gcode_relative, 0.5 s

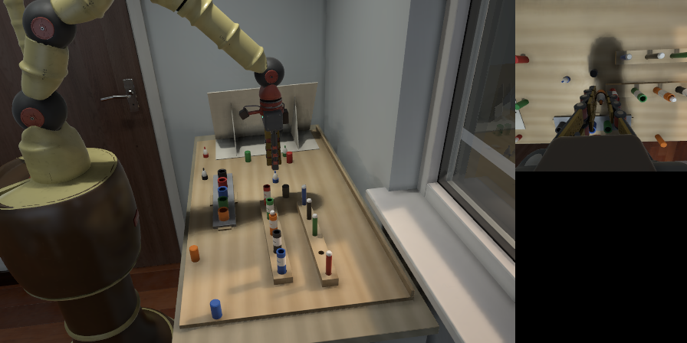R 649 27 160, 1 1 -100, 0 -100 -1, 20. Base. Camera 526 -1025 732, 6 87 -49, 99 -10 -7

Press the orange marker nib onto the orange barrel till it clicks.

G91 G1 X-17.6 Y-95.5 Z-0.5 A0.0 B0.0 C0.0 S10.2
